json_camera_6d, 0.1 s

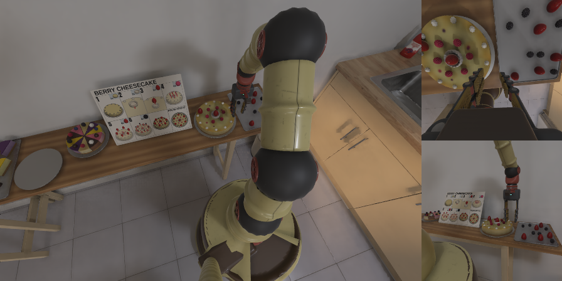R 145 -158 958, -1 49 87, 97 -19 12, 41. Base. Camera 865, 0 -49 -87
{"arm": {"position": [0.145, -0.158, 0.958], "rotation": [-0.226, -0.850, 0.476, 0.974, -0.191, 0.121], "gripper": 0.041}, "base": [0.000, 0.000, 0.000]}

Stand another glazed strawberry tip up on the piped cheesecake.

{"arm": {"position": [0.197, -0.143, 0.970], "rotation": [-0.234, -0.846, 0.479, 0.972, -0.202, 0.118], "gripper": 0.041}, "base": [0.000, 0.000, 0.000]}
